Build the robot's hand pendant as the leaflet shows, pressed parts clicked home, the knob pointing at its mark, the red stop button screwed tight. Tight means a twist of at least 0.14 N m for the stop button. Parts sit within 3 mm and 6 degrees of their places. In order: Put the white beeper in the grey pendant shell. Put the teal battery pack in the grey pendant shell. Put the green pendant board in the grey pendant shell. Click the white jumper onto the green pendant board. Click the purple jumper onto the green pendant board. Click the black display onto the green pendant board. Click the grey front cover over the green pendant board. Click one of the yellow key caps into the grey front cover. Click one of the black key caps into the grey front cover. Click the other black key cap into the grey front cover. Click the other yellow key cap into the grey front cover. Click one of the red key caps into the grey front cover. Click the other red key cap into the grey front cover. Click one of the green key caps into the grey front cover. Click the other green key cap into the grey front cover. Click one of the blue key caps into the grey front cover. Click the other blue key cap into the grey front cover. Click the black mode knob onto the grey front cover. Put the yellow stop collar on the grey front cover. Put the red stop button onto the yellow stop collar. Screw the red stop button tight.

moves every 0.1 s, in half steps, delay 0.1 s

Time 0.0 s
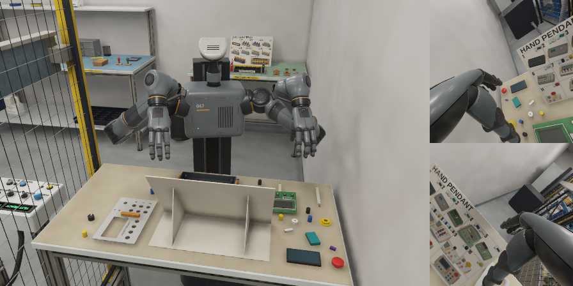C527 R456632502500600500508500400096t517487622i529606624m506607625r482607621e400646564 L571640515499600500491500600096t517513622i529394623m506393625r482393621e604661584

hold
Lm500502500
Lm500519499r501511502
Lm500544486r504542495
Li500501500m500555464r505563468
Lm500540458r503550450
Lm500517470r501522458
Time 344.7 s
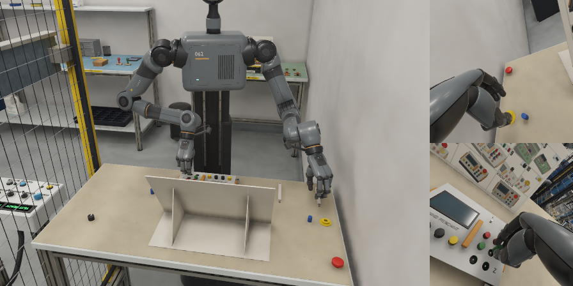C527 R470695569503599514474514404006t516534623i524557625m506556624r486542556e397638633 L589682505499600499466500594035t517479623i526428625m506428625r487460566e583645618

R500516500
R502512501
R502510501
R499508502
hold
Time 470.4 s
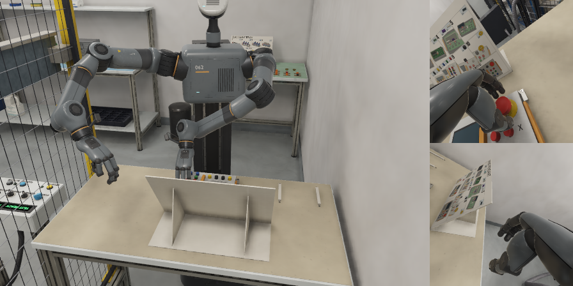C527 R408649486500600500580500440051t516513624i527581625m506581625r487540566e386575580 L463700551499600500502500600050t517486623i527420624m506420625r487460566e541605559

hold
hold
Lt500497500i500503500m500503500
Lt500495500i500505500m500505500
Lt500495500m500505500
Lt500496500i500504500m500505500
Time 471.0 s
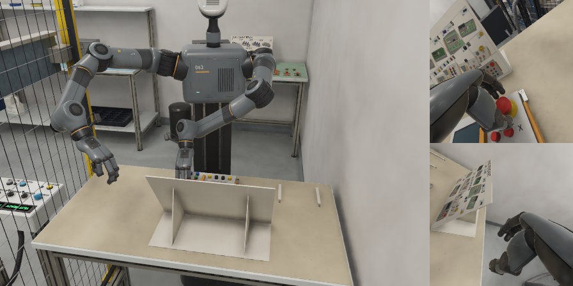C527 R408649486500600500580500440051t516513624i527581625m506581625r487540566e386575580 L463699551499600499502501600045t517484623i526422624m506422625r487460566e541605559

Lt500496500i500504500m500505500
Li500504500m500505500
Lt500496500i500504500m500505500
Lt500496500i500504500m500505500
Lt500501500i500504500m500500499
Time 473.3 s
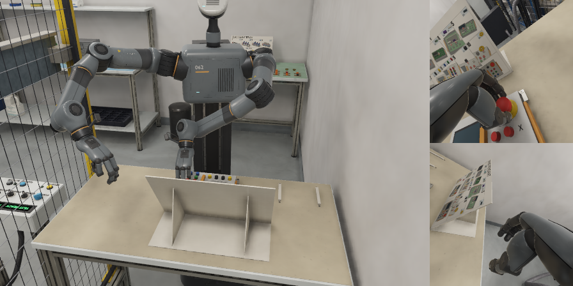C527 R408649486500600500580500440051t516513624i527581625m506581625r487540566e386575580 L463699551499600499502501600030t517477624i525431624m506431625r487458557e541605559

L502504501502516501500
L502504501503526499500e511480496
L502504501501534498500
L502504501500538500500
L502504501500538500500
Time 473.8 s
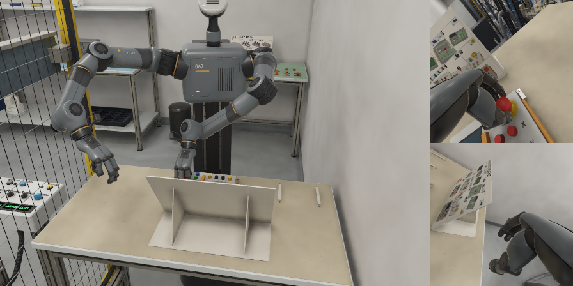C527 R408649486500600500580500440051t516513624i527581625m506581625r487540566e386574580 L463699551499600500523500597030t518478624i525431624m506431625r487458557e543602558

L504504500500540500500e518478495
L504504500502540501500
L503504499502538501500
L503504499500538500500
L503504499500538500500t499488497m500507497r500499500e512482499
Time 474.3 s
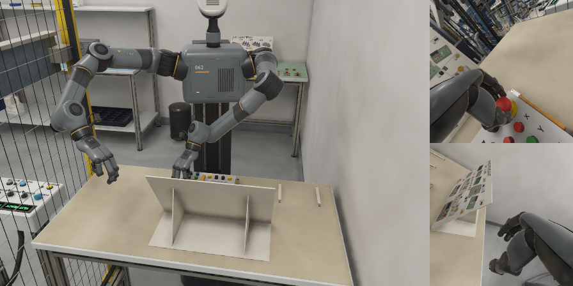C527 R408649486500600500580500440051t516513624i527581625m506581625r487540566e386575580 L463699552499600500556501583030t518477624i526431624m506431625r487458557e548596557

L502504501500538500500
L503504499500538500500
L503504499502538501500
L503504499502540501500
L503502499500540500500
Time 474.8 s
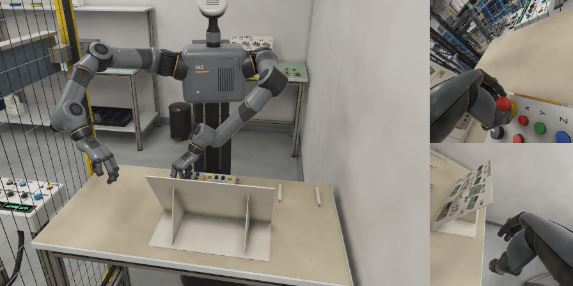C527 R408649486500600500580500440051t516513624i527581625m506581625r487540566e386575580 L462699552499600500581501558030t517477623i526431624m506431624r486457557e552593557

L503504499500538500500
L503504497501538498500
L503502497501538498500
L503504499500538500500
L503504497500538500500
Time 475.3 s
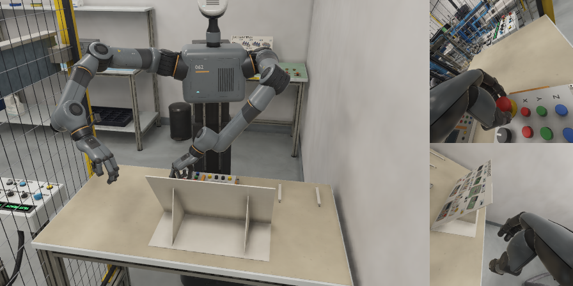C527 R408649486500600500580500440051t516513624i527581625m506581625r487540566e386575580 L462700552499600501597500526030t517477623i526431624m506431624r486457557e554591557

L503504497500538500500
L503504497500538500500
L502504496500538500500
L502504496500538500500t499489498
L502504496500538500500
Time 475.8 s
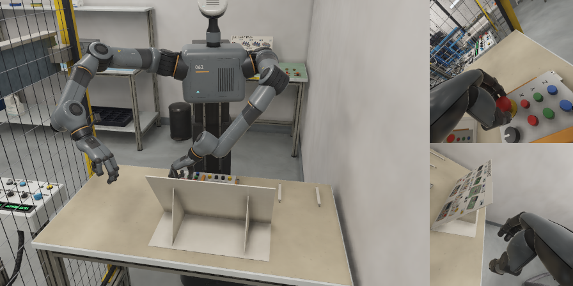C527 R408649486500600500580500440051t516513624i527581625m506581625r487540566e386575580 L463700553499600501600501491030t517477623i526431624m506431624r486457557e553592557

L502504496500540500500
L502502496500540500500e487514501
L502502496500538500500
L502502496500538500500
L502502496500538500500
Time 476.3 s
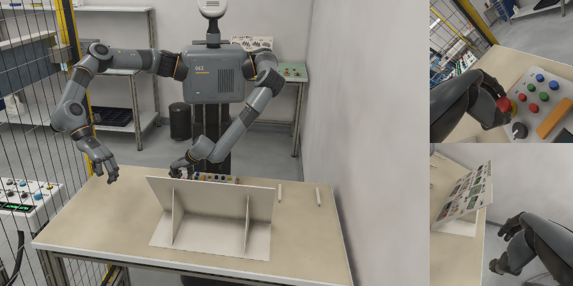C527 R408649486500600500580500440051t516513624i527581625m506581625r487540566e386576580 L463700553499600501590501456030t517477623i526431624m506431624r486457557e549594557

L502502496500538500500
L502502496500538500500
L501502498498538499500
L500502496498538499500
L500502496500540500500
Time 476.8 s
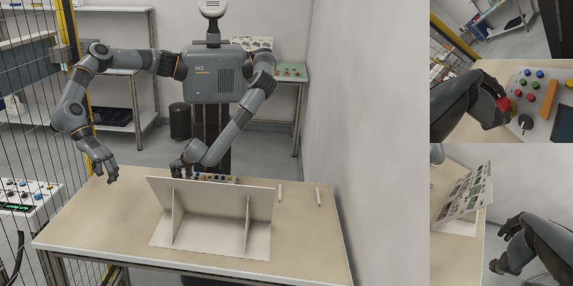C527 R408649486500600500580500440051t516513624i527581625m506581625r487540566e386575580 L463700553500600501569501428030t517477623i526431624m506430624r486457557e543597557

L500502496500540500500e472526509
L500504496498538499500
L500504496498538499500
L500502496500538500500e468522512
L500502496500538500500e474532515
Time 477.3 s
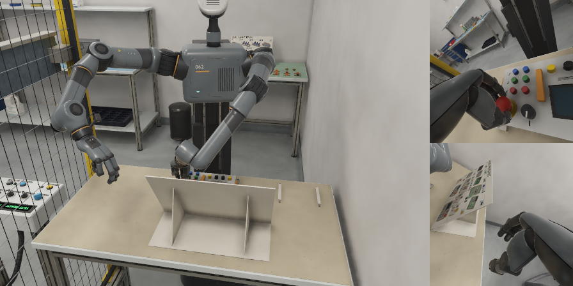C527 R408649486500600500580500440051t516513624i527581625m506581625r487540566e386575580 L463700553500600501539501408030t517477623i526430625m506430624r486457557e534601560

L499502497498536499500e477534514
L501502498498530499500
L501502498500522500500e484524511
L499502497500512500500
hold
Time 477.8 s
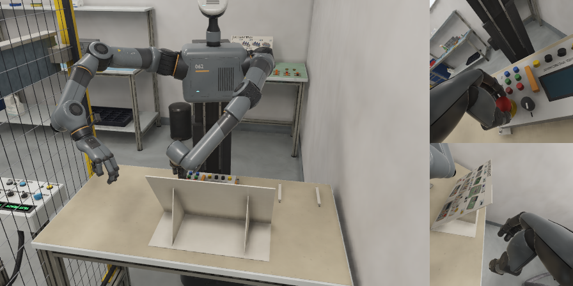C527 R408649486500600500580500440051t516513624i527581625m506581625r487540566e386574580 L464700553500600501513501401030t516477623i526430625m506430625r486457557e529608563

hold
hold
hold
L499500497t500493499i500504499m500507498e502506501
Lt500498500i500501500m500502500
Lt500501500i500499500m500499500
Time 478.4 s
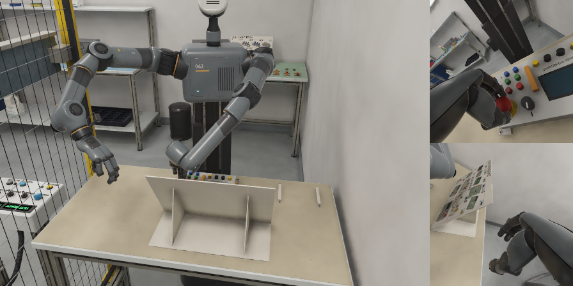C527 R408649486500600500580500440051t516513624i527581625m506581625r487540566e386574580 L464700553500600501513501401030t516477623i526430624m506430625r486457557e529609563

Lt500501500i500499500m500499500
Lt500502500i500498500m500498500
Lt500503500i500498500m500498500
Lt500506500i501494500m500494500r500501501
Lt500507500i501491500m500491499r500501505
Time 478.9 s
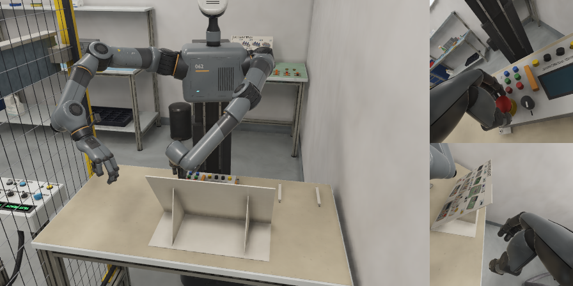C527 R408649486500600500580500440051t516513624i527581625m506581625r487540566e386574580 L463700553500600501513501401037t517480623i526427625m506426625r486457557e529610563

Li501494500m500494500r500501505
Lm500498500r500501505
Lr500501505
L502498501500494500500r500501504e511504496
L503496499500484500500
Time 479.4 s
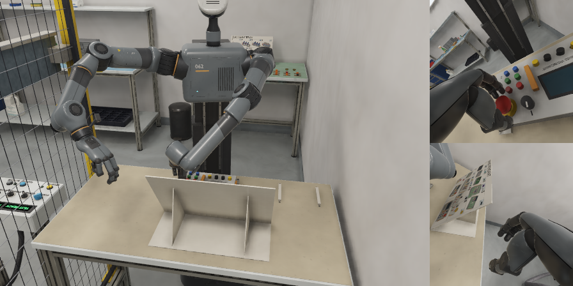C527 R408649486500600500580500440051t516513624i527581625m506581625r487540566e386574580 L463700553500600501513501401050t516486623i527420625m506420625r487459565e529610563

L503496499500474500500r500500501e533504488
L500496500500466500500r500500501
L499496502500462500500
L499496502500462500500
L499498502500462500500
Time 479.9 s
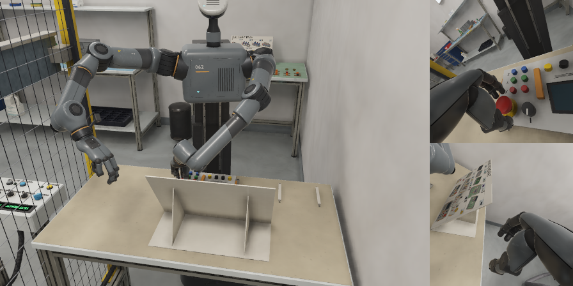C527 R408649486500600500580500440051t516513624i527581625m506581625r487540566e386575580 L463699553500600501541500409050t516486623i527420625m506420625r487460567e538610561

L500498500500462500500
L502500501502462501500
L501500503502462501500
L501500503500462500500
L502500501499464502500
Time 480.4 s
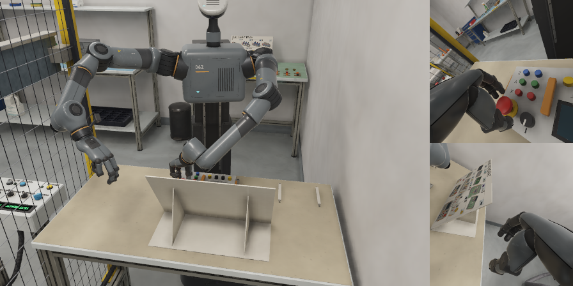C527 R408649486500600500580500440051t516513624i527581625m506581625r487540566e386575580 L463698553500600501570501429050t516486623i527420625m506420625r487460567e548608559

L500500500499464502500
L499500502500462500500
L501498503500462500500
L501498503500464500500
L500498500500464500500
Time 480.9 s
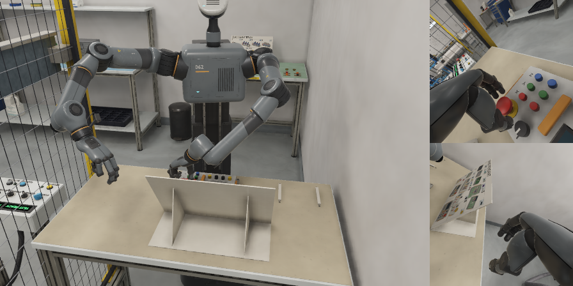C527 R408649486500600500580500440051t516513624i527581625m506581625r487540566e386575580 L463698553500600501591500458050t516486623i527420625m506420625r487460567e556604558

L500500500500462500500
L500500500500462500500
L500500500499462502500
L500500500499462502500
L502500501500464500500
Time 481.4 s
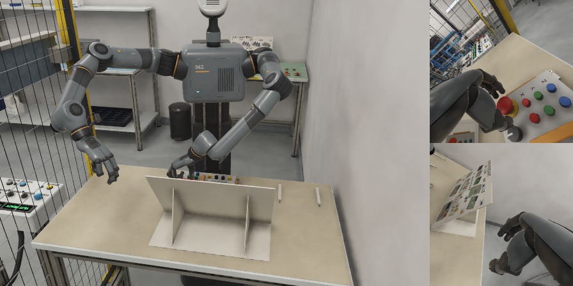C527 R408649486500600500580500440051t516513624i527581625m506581625r487540566e386575580 L463698552499600501600501493050t516486623i527420625m506420625r487460567e557597557

L499500502500464500500
L499500502500462500500
L499500502500462500500
L499500502500464500500
L497500501500464500500e453464508
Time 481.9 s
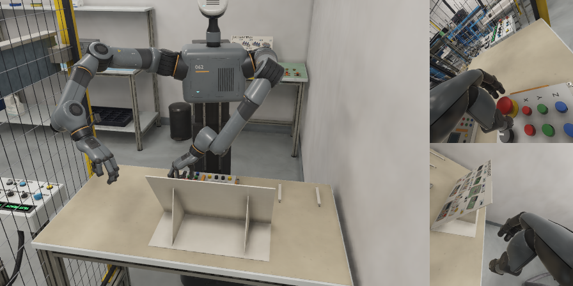C527 R408649486500600500580500440051t516513624i527581625m506581625r487540566e386575580 L463698552499600501596501528050t516486623i527420625m506420625r487460567e548585557

L499500502500462500500e462474507
L502500501498462499500e473486506
L502500501498464499500e485496504
L499500502498464499500e493508501
L497498501500462500500e501516498
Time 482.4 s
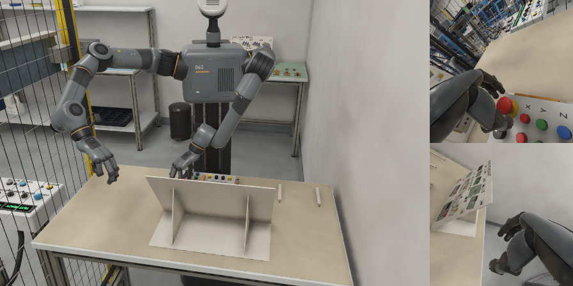C527 R408649486500600500580500440051t516513624i527581625m506581625r487540566e386575580 L463698552498600501580501559050t516486623i527420625m506420625r487460567e540579558

L500498500500462500500e509524495
L500500500500464500500e516536494
L499500502498464499500e518546495
L499500502498462499500e518552495
L498500499500462500500e521558498
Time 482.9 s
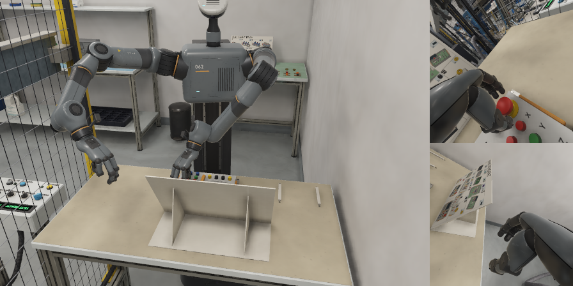C527 R408649486500600500580500440051t516513624i527581625m506581625r487540566e386575580 L463698552499600500555501584050t516486623i527420625m506420625r487460567e542587557

L500500500500462500500e522562501
L500500500500462500500
L499504502500464500500
L498504499498464499500
L498504499498464499500
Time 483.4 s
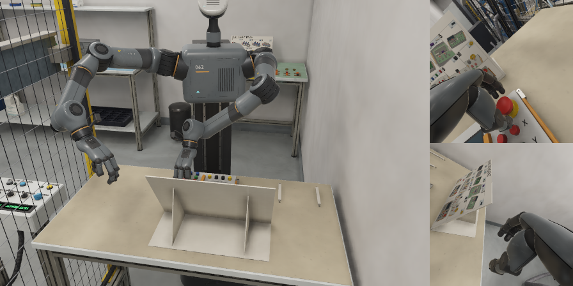C527 R408649486500600500580500440051t516513624i527581625m506581625r487540566e386575580 L463699552499600500522500598050t516486623i527420625m506420625r487460567e545600558

L497504501500470500500
L499504502500478500500
hold
hold
hold
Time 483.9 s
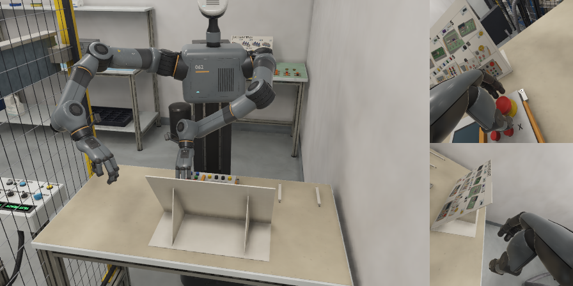C527 R408649486500600500580500440051t516513624i527581625m506581625r487540566e386575580 L463699552499600500502500600050t516486623i527420625m506420625r487460567e541606559

L500500500500500500500t500497500i500503500m500503500
Lt500495500i500505500m500505500
Lm500505500
Lt500496500i500505500m500505500
Lt500496500i500505500m500505500
Li500505500m500505500
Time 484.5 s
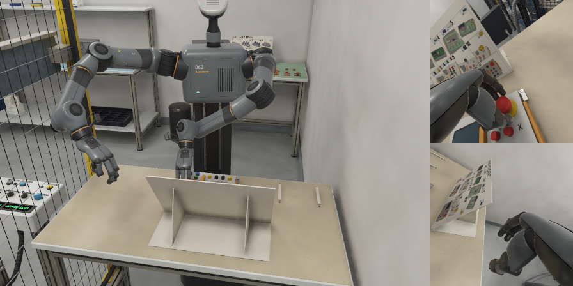C527 R408649486500600500580500440051t516513624i527581625m506581625r487540566e386575580 L463700552499600500502500600038t517481623i526426625m506426625r487460567e541606559

Lt500496500i500505500m500505500
Lt500496500i500505500m500501500
Lt501500500i500501500m500501500
Lt501496499i500502499m500503499r500500499
Lt501491498i500504499m500506498r500500497
L499502502t500492498m500505498
Li500505499r500500497
L499502502500508500500t501492499m500505499r500500497
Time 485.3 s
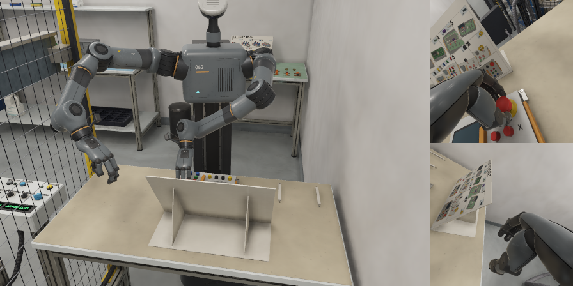C527 R408649486500600500580500440051t516513624i527581625m506581625r487540566e386575580 L463700552499600500502500600031t517478623i526431625m506430625r487460564e541606559

L500500500500516500500t501491499r500500497
L500500500500526500500t501490499r500500497e509480495
L500502500500534500500i500505499m500505498r500500497
L502502501500538500500t500489498m500506498
L502502501500538500500t501488498i500506499r500499498
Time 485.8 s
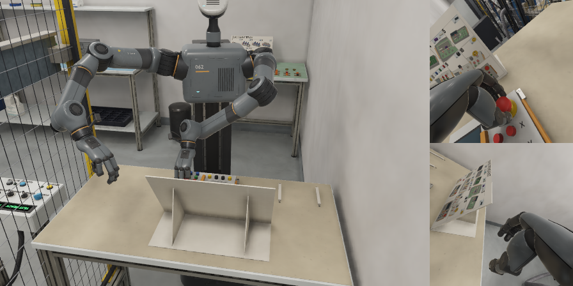C527 R408649486500600500580500440051t516513624i527581625m506581625r487540566e386575580 L463700552499600500520500598030t517478624i526431625m506431625r487460560e543602558

L502502501500538500500e519478495
L502502501500538500500r500499499
L503502499500538500500t500489498r500499499
L503502499500538500500e514482497
L503502499500538500500
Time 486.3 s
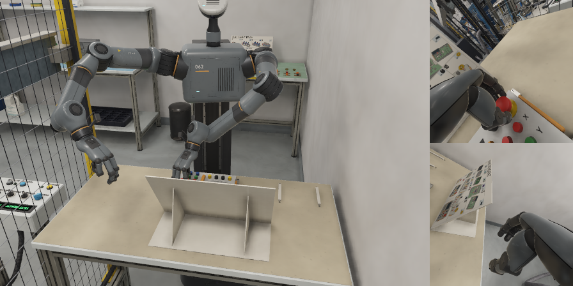C527 R408649486500600500580500440051t516513624i527581625m506581625r487540566e386575580 L463700552499600500553501585030t517477624i526431625m506431625r487458557e548597557

L501502498502538501500
L503502499502538501500
L503502497500538500500
L503502497500538500500e509486500
L503500497500538500500
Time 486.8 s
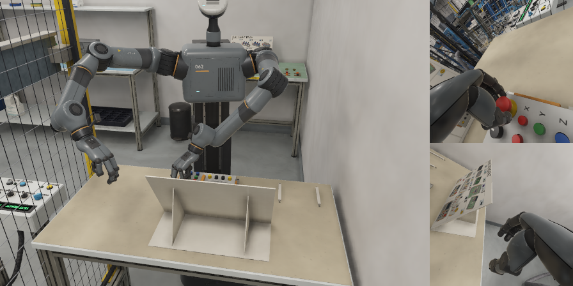C527 R408649486500600500580500440051t516513624i527581625m506581625r487540566e386574580 L463700552499600501580500561030t517477624i526431625m506431625r487458557e552593557

L503500499500538500500
L503500499500538500500
L503500499499538502500
L503500499499536502500
L501500498500536500500
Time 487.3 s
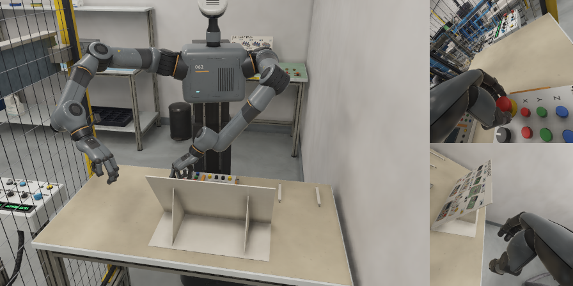C527 R408649486500600500580500440051t516513624i527581625m506581625r487540566e386575580 L463700552499600500596501529030t517477624i526431625m506431625r487458557e554591557

L501500498500538500500
L501500498500538500500
L501500498502538501500
L502500496500538500500
L502500496500538500500
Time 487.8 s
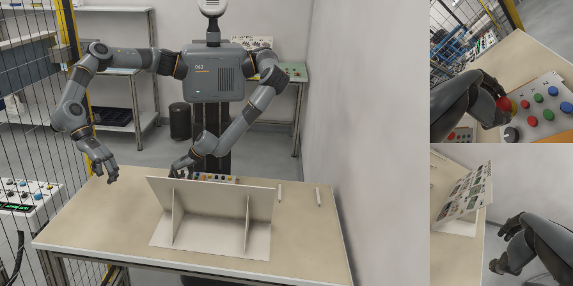C527 R408649486500600500580500440051t516513624i527581625m506581625r487540566e386575580 L463700553499600501600501493030t517477624i526431625m506430625r487458557e553592557

L502500496500538500500
L500500496500536500500
L499500497500536500500
L499500497500538500500
L499500497500538500500
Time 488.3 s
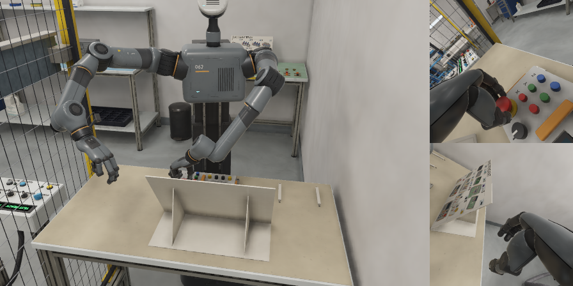C527 R408649486500600500580500440051t516513624i527581625m506581625r487540566e386575580 L463700553500600501591501459030t517477624i526431625m506430625r487458557e548593557

L499500497500538500500
L499500497500538500500t499489497r500499499
L500500496500538500500
L499500497500536500500e478520506
L499500497500536500500e482528507
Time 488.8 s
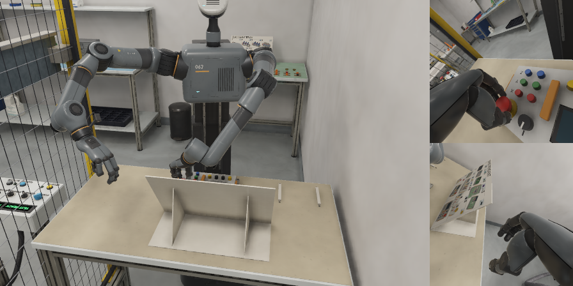C527 R408649486500600500580500440051t516513624i527581625m506581625r487540566e386575580 L463700553500600502571501430030t517477623i526431625m506430625r486457556e541596558

L499500497500538500500
L499500497498538499500
L498500499497538501500
L496500498499538502500e474526510
L496500498500538500500
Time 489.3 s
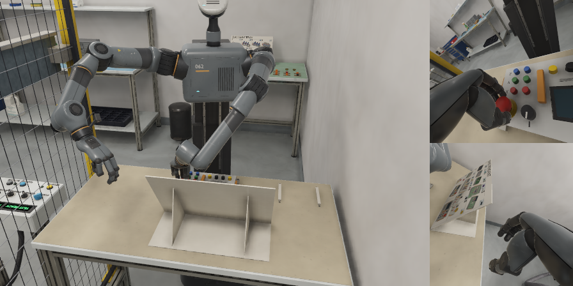C527 R408649486500600500580500440051t516513624i527581625m506581625r487540566e386574580 L463700553500600501542501409030t516477623i526431625m506430625r486457556e534601560

L499500497498536499500e474532515
L497500497498530499500
L497500497500520500500e484524511
L499500497500510500500
hold
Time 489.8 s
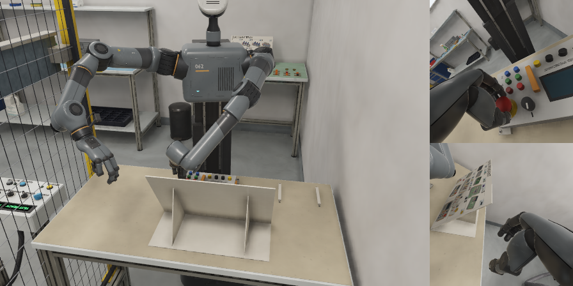C527 R408649486500600500580500440051t516513624i527581625m506581625r487540566e386574580 L463700553500600501514501401030t516477623i526430625m506430625r486457556e528608563

hold
hold
hold
L499498497t500492499i500505499m500505499e504506500
Lt500497500i500502500m500502500
Lt500501500i500499500m500499500
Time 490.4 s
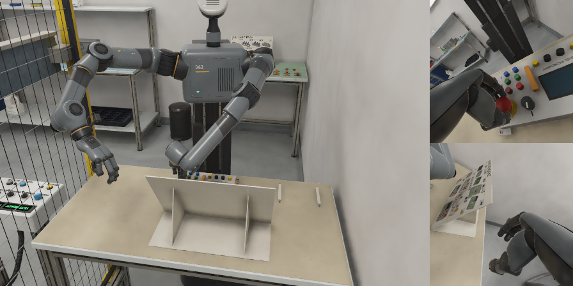C527 R408649486500600500580500440051t516513624i527581625m506581625r487540566e386575580 L463700553501600501512501401030t516477623i526430625m506430625r486457556e528609563

Lt500501500i500499500
Lt500502500i500498500m500498500
Lt500503500i500498500
Lt500506500i501494500m500494500r500501502
Lt501507500i501492499m500492499r500501505
Lm500494499r500501505
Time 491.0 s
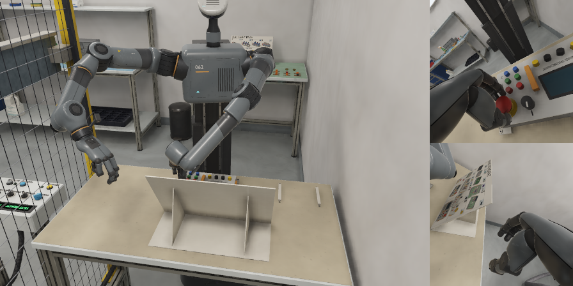C527 R408649486500600500580500440051t516513624i527581625m506581625r487540566e386575580 L463700553500600501513501401039t516481623i526426625m506425625r486457556e529610563

Li500497500r500501505
Lr500501505
Lr500501505
Li500501500
L500498500500492500500e510504498
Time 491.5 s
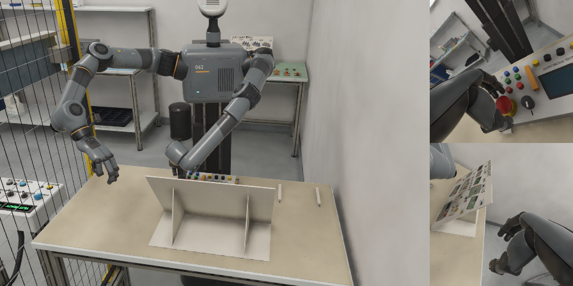C527 R408649486500600500580500440051t516513624i527581625m506581625r487540566e386575580 L463700553500600501513501401050t517486623i527419625m506420624r487459565e529610563

L500496500500484500500
L500496500500474500500e533502490
L499496502500466500500
L501496503500462500500
L502496501500462500500
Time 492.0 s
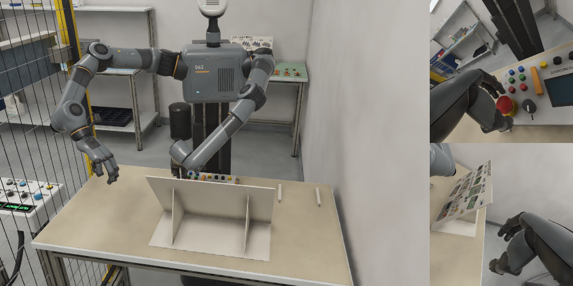C527 R408649486500600500580500440051t516513624i527581625m506581625r487540566e386575580 L463699553500600501531501405050t517486623i527420625m506420624r487459566e535610561

L502498501500462500500
L500498500500462500500
L499500502499464502500
L501500503501464503500
L502500501502462501500
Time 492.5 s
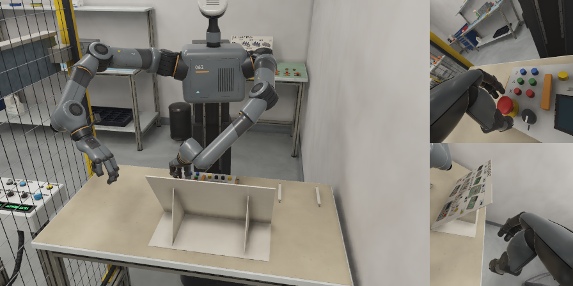C527 R408649486500600500580500440051t516513624i527581625m506581625r487540566e386575580 L463698553500600500562500422050t517486623i527420625m506420624r487459566e546608559

L502500501500462500500
L501500503500462500500
L499500502500464500500
L500500500500464500500
L500500500500462500500
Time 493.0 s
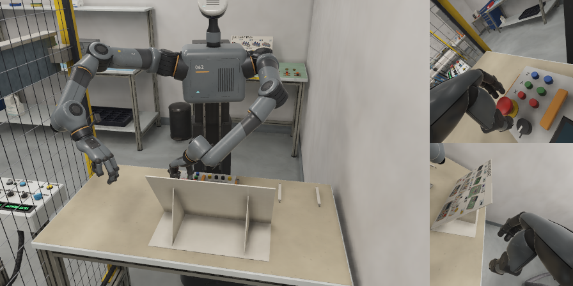C527 R408649486500600500580500440051t516513624i527581625m506581625r487540566e386575580 L463698553500600501586500448050t517486623i527420625m506420624r487459566e554605558

L502500501500462500500
L501500503499464502500
L502500501499462502500
L499498502500462500500
L499498502500464500500
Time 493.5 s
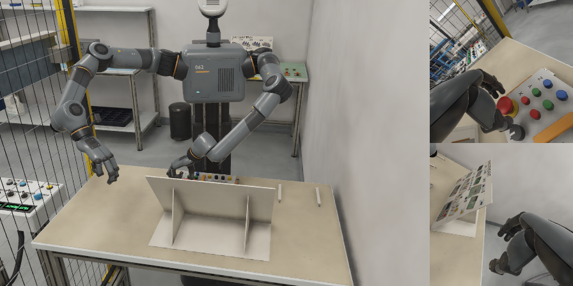C527 R408649486500600500580500440051t516513624i527581625m506581625r487540566e386575580 L463699552499600501598501482050t517486623i527420625m506420624r487459566e557599557

L499500502500464500500
L499500502500464500500
L500500500500462500500
L500500500500462500500
L500500500500462500500
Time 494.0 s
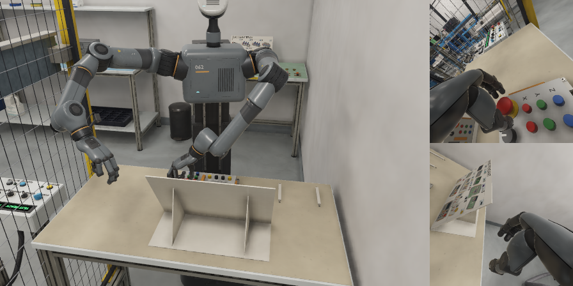C527 R408649486500600500580500440051t516513624i527581625m506581625r487540566e386575580 L463698552499600501599501517050t517486623i527420625m506420624r487459566e551588557

L497500501498462499500
L497498501498462499500e462474507
L499498502498464499500e481490505
L502500501500464500500e488500501
L502500501500462500500e494508499
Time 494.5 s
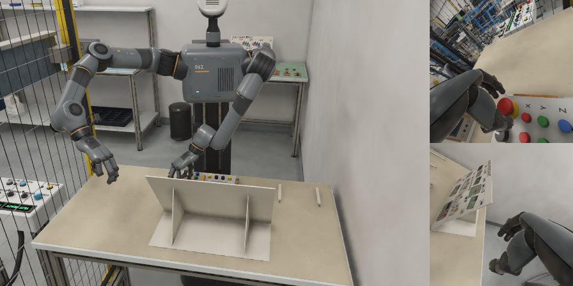C527 R408649486500600500580500440051t516513624i527581625m506581625r487540566e386575580 L462698552499600501586501551050t517486623i527420625m506420624r487459566e540580558

L500500500500462500500e503518497
L499502502500464500500e511528496
L500500500498464499500e515538496
L500500500498462499500e518544495
L499500502500462500500e521554496
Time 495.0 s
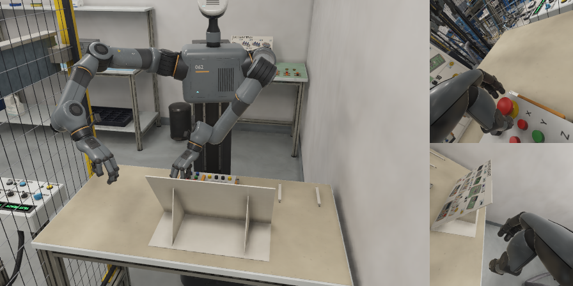C527 R408649486500600500580500440051t516513624i527581625m506581625r487540566e386575580 L463698551499600500563500577050t517486623i527420625m506420624r487459566e542585557

L500498500500462500500e522560499
L502500501500462500500e519564502
L500502500498464499500
L499504502498464499500
L497502501500462500500
